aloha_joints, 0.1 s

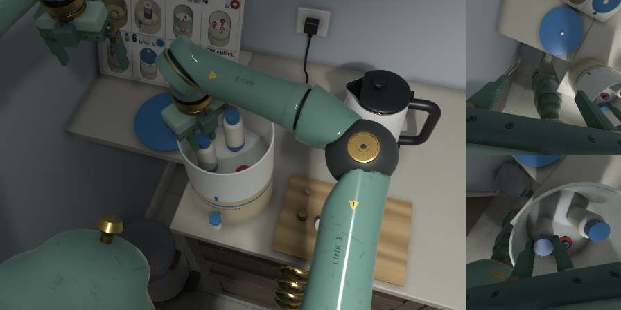R joints 117 13 -98 84 -104 109 167, 475 -23 242, 0 0 -100, 74 -67 0, 29. L joints 123 22 -97 58 160 -135 88, 560 189 353, 0 0 -100, 0 -100 0, 110. Torso joints 357. Camera 60 -184 919, 49 12 -86, 14 -99 -6
[2.150, 0.392, -1.685, 1.021, 2.795, -2.360, 1.536, 1.00, 2.040, 0.228, -1.705, 1.472, -1.820, 1.896, 2.920, 0.26, 0.357]

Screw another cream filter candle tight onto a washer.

[2.150, 0.392, -1.685, 1.021, 2.795, -2.360, 1.536, 1.00, 2.039, 0.228, -1.705, 1.472, -1.820, 1.895, 2.921, 0.40, 0.357]
